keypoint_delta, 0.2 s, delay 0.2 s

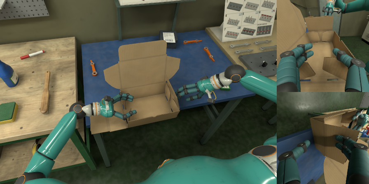R 231 647 495, -67 74 6, -73 -65 -20, 68, tips 0 -44 146, 12 40 146, -12 42 147. L -14 667 457, 95 17 25, 24 10 -97, 53, tips 0 35 145, 12 -35 146, -12 -33 147. Base. Camera 1608, 2 78 63, 100 -3 0

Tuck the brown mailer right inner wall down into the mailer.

R451488505541513510518531504t500500499i500504501m500500500 L499506501500498495498499504t500500500i500500500m500498500 B500500500
